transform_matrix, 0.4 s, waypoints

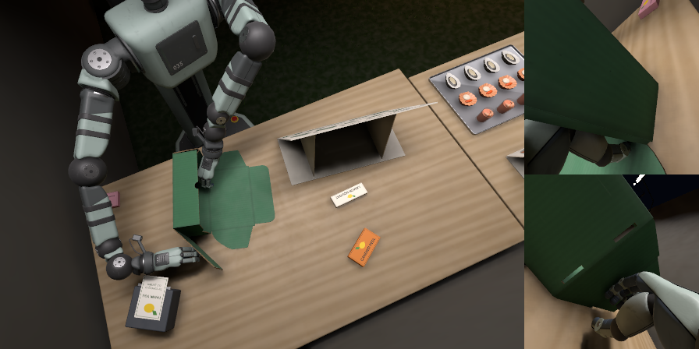R 572 -365 818, 23 43 -87, 41 77 49, 33, tips 12 17 104, 18 62 105, 3 62 106, -10 63 102. L 384 -167 795, 1 -1 -100, -46 89 -1, 30, tips 13 -18 104, 18 -60 105, 4 -61 105, -10 -62 102. Base. Camera 818 -199 1732, -32 18 -93, 63 78 -6
right matrix: -0.880 0.414 0.232 0.572 0.474 0.770 0.428 -0.365 -0.002 0.487 -0.874 0.818; gripper: 0.033; thumb: 0.012 0.017 0.104; index: 0.018 0.062 0.105; middle: 0.003 0.062 0.106; ring: -0.010 0.063 0.102
left matrix: -0.889 -0.459 0.006 0.384 -0.459 0.889 -0.009 -0.167 -0.001 -0.011 -1.000 0.795; gripper: 0.030; thumb: 0.013 -0.018 0.104; index: 0.018 -0.060 0.105; middle: 0.004 -0.061 0.105; ring: -0.010 -0.062 0.102
base: 0.000 0.000 0.000

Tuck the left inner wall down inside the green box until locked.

right matrix: -0.915 0.353 0.197 0.573 0.405 0.793 0.455 -0.352 0.004 0.496 -0.868 0.816; gripper: 0.034; thumb: 0.013 0.017 0.105; index: 0.018 0.065 0.105; middle: 0.003 0.063 0.105
left matrix: -0.892 -0.452 0.000 0.382 -0.452 0.892 0.000 -0.166 0.000 0.000 -1.000 0.785; gripper: 0.032; thumb: 0.011 -0.019 0.105; index: 0.019 -0.066 0.106
